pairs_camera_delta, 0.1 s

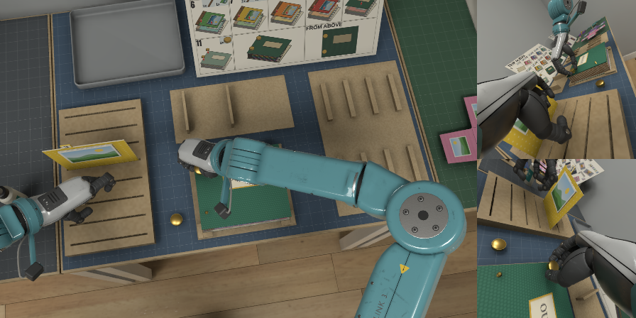R -77 19 959, 0 29 96, -84 -52 16, 15, tips 16 32 124, 24 63 125, 5 61 125. L -266 79 915, 30 12 95, -67 73 12, 27, tips 16 -18 107, 16 -77 107, 6 -43 74. Base. Camera 979, 0 -30 -95

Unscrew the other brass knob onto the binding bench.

R: position x=+0 y=-2 z=+0 rotation rx=-0.1 ry=-4.5 rz=-14.6 grip=-14 thumb thumb_x=+0 thumb_y=+21 thumb_z=-8 index index_x=-2 index_y=-11 index_z=-4 middle middle_x=+1 middle_y=-10 middle_z=-4 | L: position x=+0 y=+0 z=+0 grip=-1 thumb thumb_x=+0 thumb_y=+1 thumb_z=+0 index index_x=+0 index_y=+0 index_z=+0 middle middle_x=+0 middle_y=+0 middle_z=+0 | base forward=+0 left=+0 turn_left=+0.0
